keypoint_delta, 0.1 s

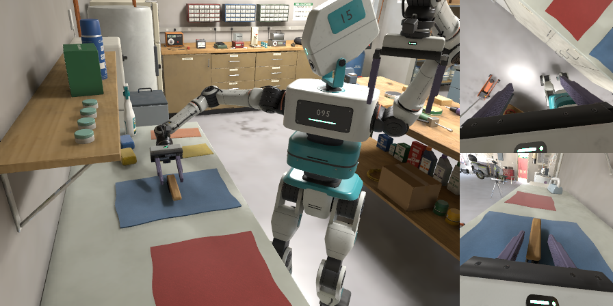R -211 674 1156, 27 37 -89, -96 0 -29, 64. L 440 265 863, 0 100 0, -88 0 47, 128. Camera 723, 1 43 90, 100 -2 0

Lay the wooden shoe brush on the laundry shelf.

R505519489499500499499500500 L500500500
